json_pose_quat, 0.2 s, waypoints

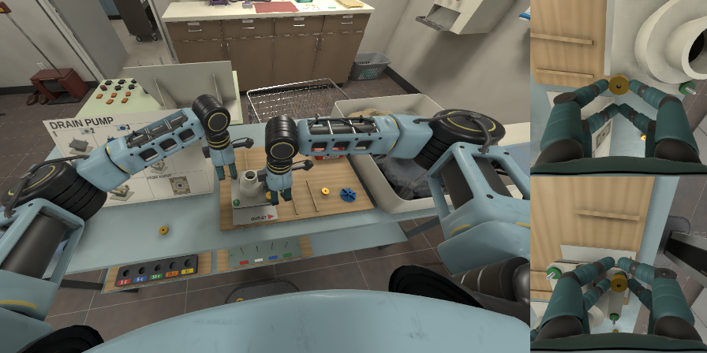R 385 -84 118, 0 -1 -100, -99 -10 0, 3, tips 19 -12 128, 19 7 126, -19 19 131, -19 -19 131. L 485 57 118, 0 0 -100, -99 -10 0, 24, tips 18 20 131, 19 -20 131, -19 -6 127, -19 8 127. Base. Head -9 54. Camera 125 -10 583, 57 -9 -82, -15 -99 0
{"right": {"position": [0.385, -0.084, 0.118], "rotation": [0.001, 0.743, -0.670, 0.004], "gripper": 0.003, "thumb": [0.019, -0.012, 0.128], "index": [0.019, 0.007, 0.126], "middle": [-0.019, 0.019, 0.131], "ring": [-0.019, -0.019, 0.131]}, "left": {"position": [0.485, 0.057, 0.118], "rotation": [0.000, 0.743, -0.670, 0.000], "gripper": 0.024, "thumb": [0.018, 0.020, 0.131], "index": [0.019, -0.020, 0.131], "middle": [-0.019, -0.006, 0.127], "ring": [-0.019, 0.008, 0.127]}, "base": [0.000, 0.000, 0.000], "head": [-0.152, 0.951]}

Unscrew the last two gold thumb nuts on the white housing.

{"right": {"position": [0.382, -0.084, 0.118], "rotation": [0.001, 0.688, -0.726, 0.003], "gripper": 0.034, "thumb": [0.019, -0.025, 0.131], "index": [0.019, 0.025, 0.131], "middle": [-0.019, 0.026, 0.131], "ring": [-0.019, -0.027, 0.131]}, "left": {"position": [0.489, 0.054, 0.119], "rotation": [0.001, 0.691, -0.723, 0.000], "gripper": 0.034, "thumb": [0.018, 0.026, 0.131], "index": [0.019, -0.026, 0.131], "middle": [-0.019, -0.018, 0.129], "ring": [-0.019, 0.019, 0.129]}}
